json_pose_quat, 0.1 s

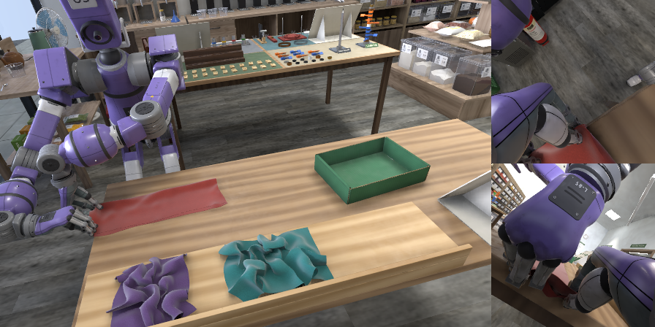R 528 -118 16, 0 65 -76, 0 76 65, 0, tips 15 36 126, 21 50 125, 4 48 126, -13 47 122. L 437 -122 13, 0 64 -77, 0 77 64, 1, tips 15 -37 126, 22 -54 127, 4 -51 126, -13 -49 123. Base. Camera 1265 246 658, -81 14 -57, 22 97 -7
{"right": {"position": [0.528, -0.118, 0.016], "rotation": [0.001, -0.001, -0.937, -0.349], "gripper": 0.000, "thumb": [0.015, 0.036, 0.126], "index": [0.021, 0.050, 0.125], "middle": [0.004, 0.048, 0.126], "ring": [-0.013, 0.047, 0.122]}, "left": {"position": [0.437, -0.122, 0.013], "rotation": [0.002, 0.000, 0.941, 0.339], "gripper": 0.001, "thumb": [0.015, -0.037, 0.126], "index": [0.022, -0.054, 0.127], "middle": [0.004, -0.051, 0.126], "ring": [-0.013, -0.049, 0.123]}, "base": [0.000, 0.000, 0.000]}

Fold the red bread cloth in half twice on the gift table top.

{"right": {"position": [0.529, -0.116, 0.025], "rotation": [0.000, -0.001, -0.944, -0.331], "thumb": [0.017, 0.059, 0.117], "index": [0.020, 0.036, 0.120], "middle": [0.005, 0.042, 0.123]}, "left": {"position": [0.436, -0.118, 0.024], "rotation": [-0.001, 0.000, 0.943, 0.332], "gripper": 0.000, "thumb": [0.017, -0.057, 0.119], "index": [0.020, -0.039, 0.121], "middle": [0.004, -0.046, 0.123], "ring": [-0.013, -0.047, 0.122]}}
